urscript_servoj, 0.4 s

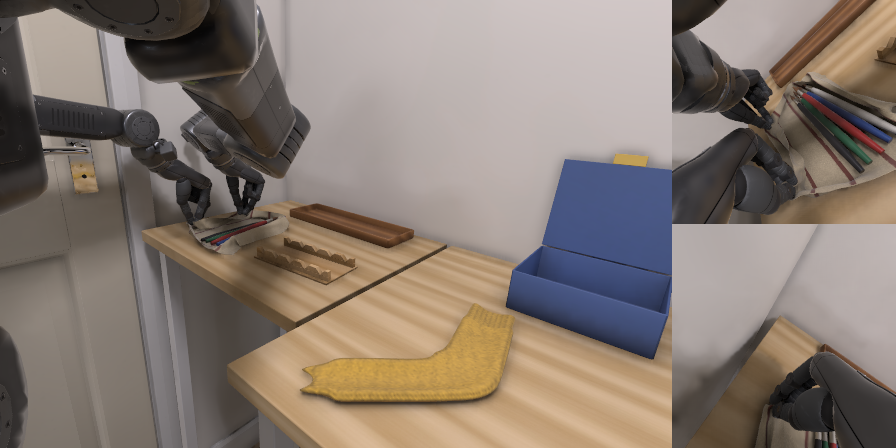R joints 63 18 -58 51 19 -80 86, 672 -264 27, 8 6 -99, 57 -82 0, 0, tips 15 42 125, 25 53 126, 6 48 125, -10 42 57, -22 41 52. L joints 74 -14 -84 32 76 -44 -12, 595 -163 27, 6 4 -100, -57 82 0, 0, tips 13 -39 125, 23 -47 125, 6 -49 125, -10 -43 57, -22 -41 51. Torso joints 328. Base. Camera -242 -285 273, 93 -22 -30, -22 -97 3
servoj([1.1077, 0.3208, -1.0039, 0.8930, 0.3367, -1.3886, 1.4975]) # right
rq_move(255) # right
set_thumb([0.015, 0.042, 0.125]) # right
set_index([0.025, 0.053, 0.126]) # right
set_middle([0.006, 0.048, 0.125]) # right
set_ring([-0.010, 0.042, 0.057]) # right
set_little([-0.022, 0.041, 0.052]) # right
servoj([1.2841, -0.2376, -1.4633, 0.5615, 1.3180, -0.7669, -0.2124]) # left
rq_move(255) # left
set_thumb([0.013, -0.039, 0.125]) # left
set_index([0.023, -0.047, 0.125]) # left
set_middle([0.006, -0.049, 0.125]) # left
set_ring([-0.010, -0.043, 0.057]) # left
set_little([-0.022, -0.041, 0.051]) # left
set_torso([0.328])
set_base([0.000, 0.000, 0.0000])

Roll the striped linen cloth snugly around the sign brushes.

rq_move(187) # right
set_thumb([0.015, 0.026, 0.124]) # right
set_index([0.023, 0.067, 0.126]) # right
set_middle([0.006, 0.067, 0.125]) # right
set_ring([-0.010, 0.040, 0.064]) # right
set_little([-0.021, 0.040, 0.058]) # right
rq_move(186) # left
set_thumb([0.015, -0.027, 0.124]) # left
set_index([0.024, -0.067, 0.125]) # left
set_middle([0.007, -0.068, 0.125]) # left
set_ring([-0.010, -0.040, 0.066]) # left
set_little([-0.021, -0.039, 0.059]) # left
set_base([0.000, 0.000, -0.0004])
